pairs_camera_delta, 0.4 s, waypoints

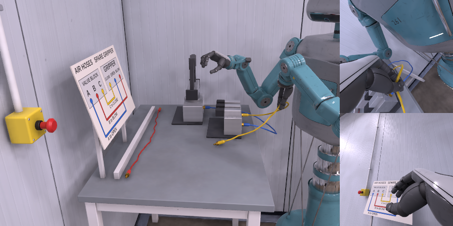R 170 -199 1357, -52 63 -58, -70 -70 -13, 26, tips 15 26 125, 21 67 126, 4 67 125. L 460 -29 1280, -9 92 39, -24 36 -90, 0, tips 14 -42 125, 22 -48 125, 6 -48 126. Base. Camera 1520, -5 -93 -36

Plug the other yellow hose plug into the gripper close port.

R: position x=+7 y=+49 z=-11 rotation rx=+13.0 ry=-9.8 rz=-0.5 grip=-1 thumb thumb_x=+0 thumb_y=+0 thumb_z=+0 | L: position x=+8 y=+42 z=+13 rotation rx=+1.4 ry=-2.3 rz=+5.7 grip=+1 thumb thumb_x=+4 thumb_y=-24 thumb_z=-10 index index_x=-3 index_y=+14 index_z=-6 middle middle_x=-1 middle_y=+9 middle_z=-4 | base forward=+0 left=+0 turn_left=+0.0
